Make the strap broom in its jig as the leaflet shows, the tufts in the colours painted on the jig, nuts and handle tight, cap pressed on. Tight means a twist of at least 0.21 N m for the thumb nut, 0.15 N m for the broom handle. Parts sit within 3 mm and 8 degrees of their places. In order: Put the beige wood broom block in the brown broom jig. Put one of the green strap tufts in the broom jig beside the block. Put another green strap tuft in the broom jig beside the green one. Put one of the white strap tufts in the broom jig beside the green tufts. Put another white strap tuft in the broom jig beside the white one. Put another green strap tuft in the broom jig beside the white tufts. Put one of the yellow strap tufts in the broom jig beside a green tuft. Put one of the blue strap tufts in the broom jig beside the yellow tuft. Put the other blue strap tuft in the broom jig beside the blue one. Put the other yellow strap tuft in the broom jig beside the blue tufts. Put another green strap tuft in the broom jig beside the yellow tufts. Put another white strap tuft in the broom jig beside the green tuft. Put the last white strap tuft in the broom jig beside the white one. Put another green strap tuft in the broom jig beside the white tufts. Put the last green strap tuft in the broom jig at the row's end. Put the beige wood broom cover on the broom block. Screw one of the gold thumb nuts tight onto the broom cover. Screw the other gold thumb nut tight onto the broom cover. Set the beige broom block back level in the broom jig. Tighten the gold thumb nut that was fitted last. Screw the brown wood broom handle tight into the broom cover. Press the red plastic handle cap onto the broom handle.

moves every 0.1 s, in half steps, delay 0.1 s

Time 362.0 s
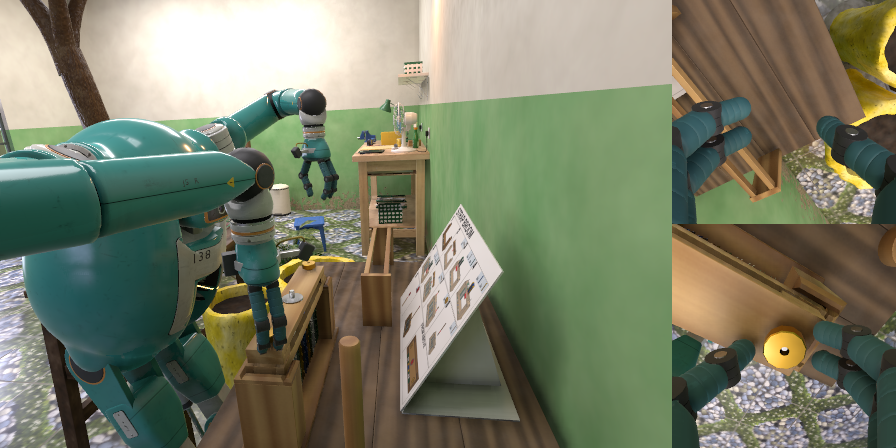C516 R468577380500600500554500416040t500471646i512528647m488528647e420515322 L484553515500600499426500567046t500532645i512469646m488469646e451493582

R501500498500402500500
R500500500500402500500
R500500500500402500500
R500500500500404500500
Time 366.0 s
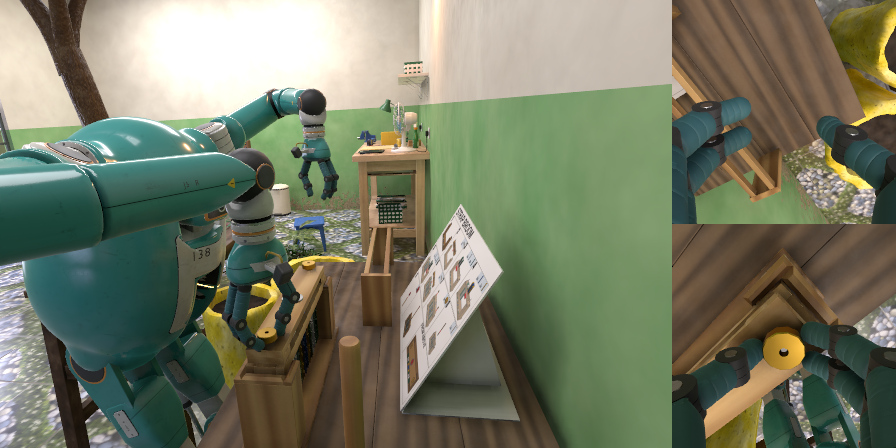C516 R468577380500600500424500435023t500478646i512519647m488518647e420517323 L484553515500600499426500567046t500532645i512469646m488469646e451492582

Rt500499499i500499499m500495500
Ri500498499m500499500
Rt500508498i500493498m500496498
Rt500514496i500488497m500492497
Rt500515495i500488496m500490496
R500498500500502500500
R500500500500514500500t500514495i500488496m500490496
R500500500500528500500
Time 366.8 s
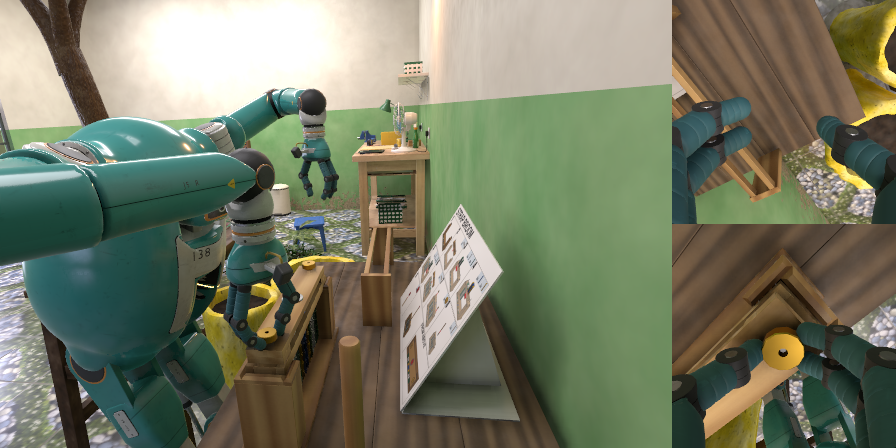C516 R468578380500600500423500436020t500479645i512517647m488516646e420517323 L484553515500600499426500567046t500532645i512469646m488469646e451492582

R500500500500544500500t500515495m500489496
R500500500500558500500i500488496
R500500500500564500500t500516494
R500500500500564500500i500487496
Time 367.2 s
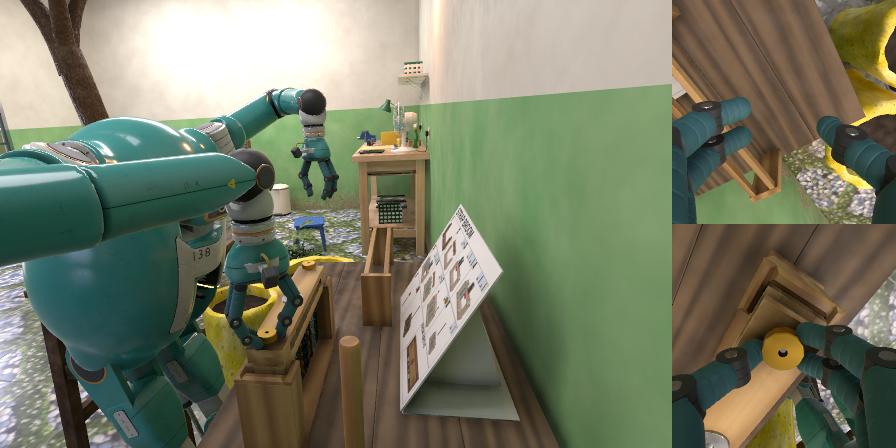C516 R468578380500600500408500461020t500479645i512517647m488516646e420517323 L484553515500600499426500567046t500532645i512469646m488469646e451492582

R500500500500564500500m500488496
R500500500500564500500i500487495
R500498500500566500500t500517493i500486495m500488495
R500498500500566500500e503492500
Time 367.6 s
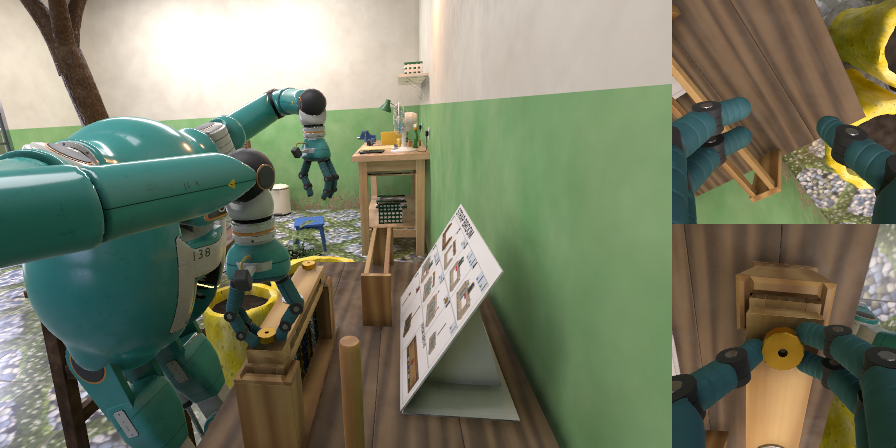C516 R468578380500600500401500514020t500479645i512516647m488515646e420517323 L484553515500600499426500567046t500532645i512469646m488469646e451492582

R500498500500564500500
R500498500500564500500t500518493m500487495
R500498500500566500500t500519493i500485495
R500500500500564500500i500485494
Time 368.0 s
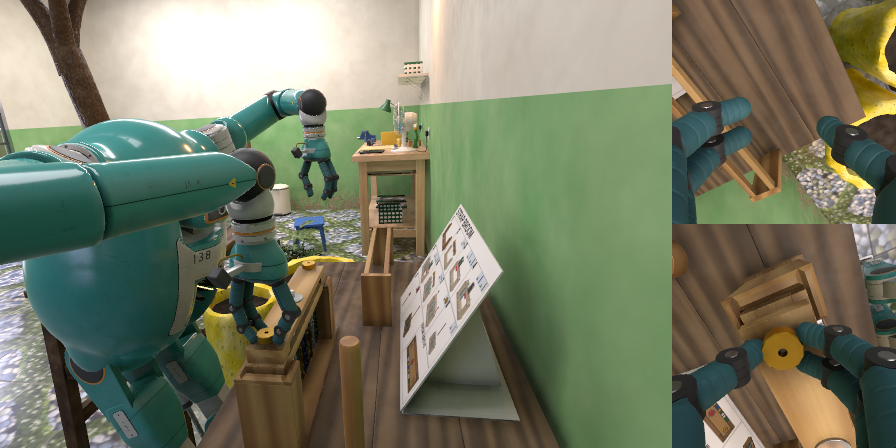C516 R469578380500600500419500558020t500479645i512516647m488515646e421517322 L484553515500600499426501567046t500532645i512469646m488469646e451493582

R500500500500564500500
R500498500500564500500
R500498500500564500500
R500498500500566500500
